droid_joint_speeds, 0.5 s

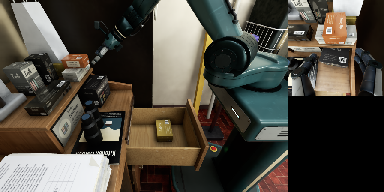R joints -20 62 31 99 75 35 -15, 626 -166 501, 77 6 -63, 8 -100 0, 84, tips 0 -50 122, 10 48 123, -10 48 123. Torso joints 642. Camera 401 395 709, 4 -80 -60, -100 -2 -3

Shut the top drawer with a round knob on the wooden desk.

[-0.24, 0.80, -0.14, 0.70, 0.26, 0.30, -0.96, 0.20, 0.000, 0.000, 0.000, 0.000, 0.000, 0.000, 0.000, 0.000, 0.000, 0.000]
